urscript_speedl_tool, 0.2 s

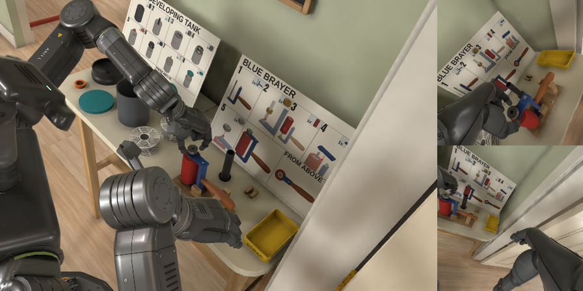R 46 579 328, 0 100 0, 90 0 44, 96, tips 15 -12 123, 21 106 124, 4 106 125, -13 107 122, -28 104 102. L 40 736 687, 0 100 -1, -95 0 -32, 20, tips 15 -22 125, 15 -72 125, 7 -43 74, -10 -40 66, -21 -39 59. Base. Camera 887, 11 72 69, 99 -15 0

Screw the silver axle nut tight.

speedl(in_tool([-0.003, 0.001, 0.001, 0.00, 0.00, 0.00]), a=5) # right
rq_move(0) # right
set_thumb([0.000, 0.000, 0.000]) # right
set_index([0.000, 0.000, 0.000]) # right
set_middle([0.000, 0.000, 0.000]) # right
set_ring([0.000, 0.000, 0.000]) # right
set_little([0.000, 0.000, 0.000]) # right
speedl(in_tool([0.005, -0.004, -0.002, -0.01, 0.01, -2.06]), a=5) # left
rq_move(201) # left
set_thumb([0.000, 0.000, 0.000]) # left
set_index([0.000, 0.000, 0.000]) # left
set_middle([0.000, 0.000, 0.000]) # left
set_ring([0.000, 0.000, 0.000]) # left
set_little([0.000, 0.000, 0.000]) # left
set_base([0.000, 0.000, 0.00])
